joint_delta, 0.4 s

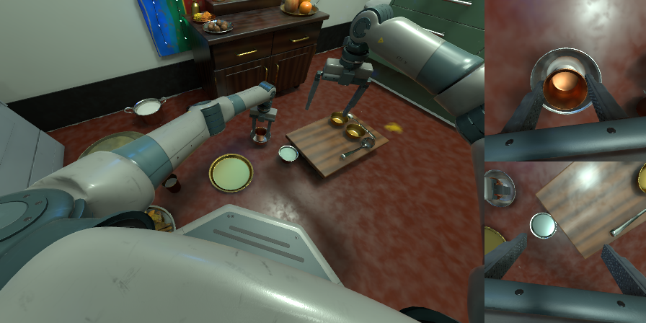R joints 89 24 -79 76 -94 100 -128, 708 -141 335, 0 0 -100, 0 -100 0, 128. L joints 68 5 -71 35 63 -81 29, 776 109 61, 0 0 -100, 0 -100 0, 67. Torso joints 29. Camera 122 20 742, 53 16 -83, 29 -96 0

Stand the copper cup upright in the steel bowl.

L497497500490499506495496
